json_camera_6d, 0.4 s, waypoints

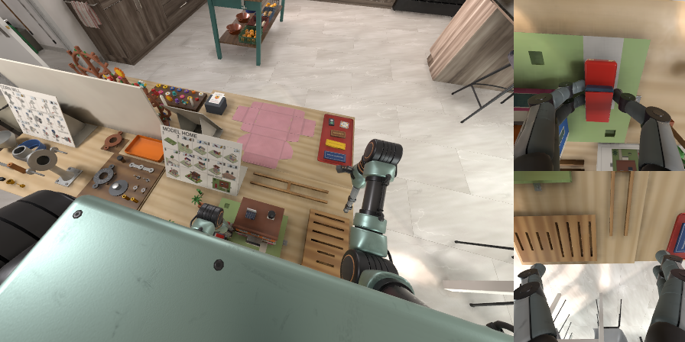R 348 71 707, 0 51 86, 26 -83 50, 126, tips 0 -86 139, 12 84 140, -12 85 140. L -158 270 821, 0 51 86, -96 -25 15, 34, tips 0 26 145, 12 -26 146, -12 -26 146. Base. Camera 888, 0 -51 -86
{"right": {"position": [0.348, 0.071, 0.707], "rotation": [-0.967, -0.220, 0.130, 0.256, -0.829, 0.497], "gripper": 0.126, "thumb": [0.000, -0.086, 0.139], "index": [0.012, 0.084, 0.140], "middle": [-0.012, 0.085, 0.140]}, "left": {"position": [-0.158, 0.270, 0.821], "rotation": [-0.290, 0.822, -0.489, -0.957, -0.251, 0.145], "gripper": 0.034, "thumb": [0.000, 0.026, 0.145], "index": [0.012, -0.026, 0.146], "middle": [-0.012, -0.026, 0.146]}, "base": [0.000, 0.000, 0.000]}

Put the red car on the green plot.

{"right": {"position": [0.347, 0.072, 0.707], "rotation": [-0.966, -0.221, 0.131, 0.257, -0.827, 0.500], "gripper": 0.126, "thumb": [0.000, -0.086, 0.139], "index": [0.012, 0.084, 0.140], "middle": [-0.012, 0.084, 0.140]}, "left": {"position": [-0.160, 0.270, 0.821], "rotation": [-0.290, 0.822, -0.489, -0.957, -0.251, 0.145], "gripper": 0.021, "thumb": [0.000, 0.005, 0.137], "index": [0.012, -0.009, 0.141], "middle": [-0.012, -0.011, 0.141]}, "base": [-0.001, 0.000, 0.000]}
